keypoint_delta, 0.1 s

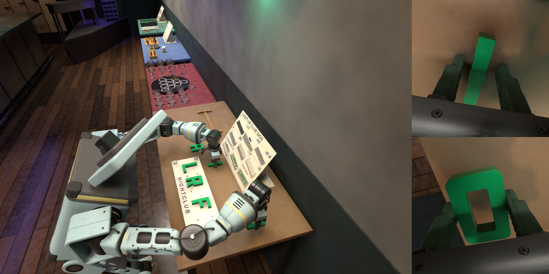R 194 925 557, -1 100 0, -25 0 97, 57. L 31 1001 996, 0 100 0, -21 0 98, 40. Base. Camera 1018, -1 62 78, 100 2 0

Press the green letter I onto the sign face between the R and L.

R500500500498500509503500490 L500500500508500461492500539 B500500500
